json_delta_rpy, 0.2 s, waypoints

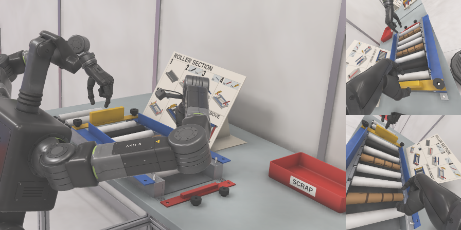R 548 -127 944, 1 0 -100, 48 87 0, 26, tips 15 19 124, 15 75 125, 6 43 74, -10 40 66, -22 39 59. L 471 251 956, 0 -1 -100, -41 91 -1, 26, tips 15 -18 124, 15 -76 125, 7 -44 74, -10 -41 66, -21 -39 59. Base. Camera -509 -1389 1598, 59 73 -33, 79 -61 6

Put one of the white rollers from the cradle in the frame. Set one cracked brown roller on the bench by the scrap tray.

{"right": {"position": {"x": -14.2, "y": 3.7, "z": 0.0}, "rotation": {"roll": 0.0, "pitch": 0.6, "yaw": 9.0}, "thumb": {"thumb_x": 0.2, "thumb_y": 0.3, "thumb_z": -0.1}, "index": {"index_x": 0.0, "index_y": -0.7, "index_z": 0.0}, "middle": {"middle_x": 0.0, "middle_y": 0.0, "middle_z": 0.1}, "ring": {"ring_x": -0.1, "ring_y": 0.0, "ring_z": -0.3}, "little": {"little_x": 0.2, "little_y": 0.0, "little_z": 0.0}}, "left": {"position": {"x": 15.0, "y": 56.9, "z": -0.3}, "rotation": {"roll": 0.5, "pitch": -0.4, "yaw": -10.5}, "grip": 0.27, "thumb": {"thumb_x": 0.1, "thumb_y": 0.0, "thumb_z": 0.0}, "index": {"index_x": -0.4, "index_y": 0.0, "index_z": -0.1}, "middle": {"middle_x": 0.0, "middle_y": 0.0, "middle_z": 0.1}, "ring": {"ring_x": 0.0, "ring_y": 0.0, "ring_z": 0.1}, "little": {"little_x": 0.2, "little_y": 0.0, "little_z": 0.0}}, "base": {"forward": -0.1, "left": 0.1, "turn_left": 0.0}}
